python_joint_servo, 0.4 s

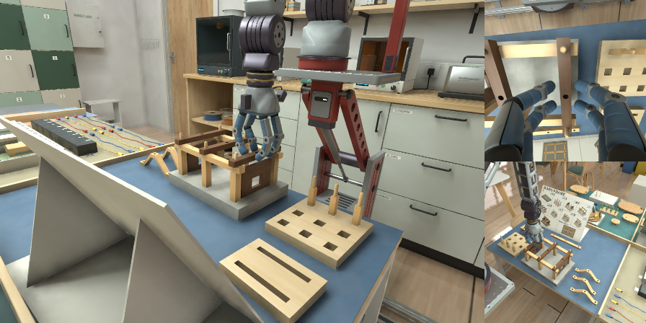R joints -10 49 124 1 7 -78, 596 74 139, 0 0 -100, 4 100 0, 29, tips 18 -22 146, 18 22 147, -18 22 147, -18 -23 147. Torso joints 571. Base. Camera 1093 470 356, -70 -62 -36, -67 74 3
arm.servo_j([-0.172, 0.855, 2.173, 0.011, 0.114, -1.368])
arm.gripper.move(0.029)
arm.move_thumb(0.018, -0.022, 0.146)
arm.move_index(0.018, 0.022, 0.147)
arm.move_middle(-0.018, 0.022, 0.147)
arm.move_ring(-0.018, -0.023, 0.147)
torso.move(0.571)
base.move(0.000, 0.000, 0.000)

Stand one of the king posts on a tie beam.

arm.servo_j([-0.216, 0.762, 2.146, 0.070, 0.315, -1.381])
arm.gripper.move(0.016)
arm.move_thumb(0.018, -0.015, 0.145)
arm.move_index(0.018, 0.012, 0.143)
arm.move_middle(-0.018, 0.012, 0.143)
arm.move_ring(-0.018, -0.011, 0.144)
